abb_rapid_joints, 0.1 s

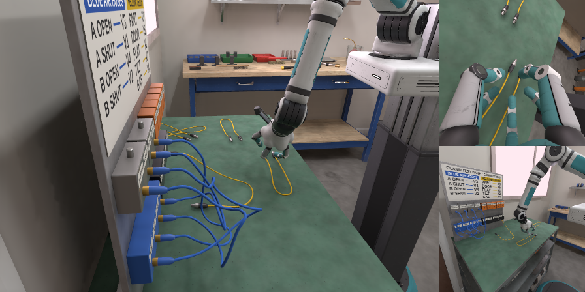R joints -36 57 105 135 -54 88, 466 116 80, 5 -67 -74, -97 15 -21, 50, tips 0 -33 146, 31 -10 147, 19 27 146, -19 27 146, -31 -10 147. Torso joints 849. Base. Camera 638 1001 520, 1 -90 -45, -100 -1 1
MoveAbsJ [-35.8,56.5,104.8,134.7,-53.6,88.3], vmax, fine, tool0;
g_MoveTo 49.7;
Set_thumb [0.0,-33.1,146.3];
Set_index [31.3,-10.2,146.6];
Set_middle [18.9,26.7,146.4];
Set_ring [-18.9,26.7,146.4];
Set_little [-31.4,-10.2,146.7];
Set_torso [849.5];
Set_base [0.0,0.0,0.0];

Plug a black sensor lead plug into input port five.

MoveAbsJ [-33.5,57.7,105.5,132.6,-52.1,89.4], vmax, fine, tool0;
g_MoveTo 49.8;
Set_index [31.3,-10.3,146.5];
Set_middle [18.9,26.8,146.4];
Set_ring [-18.9,26.8,146.3];
Set_little [-31.2,-10.6,146.6];
Set_base [0.1,0.0,0.0];
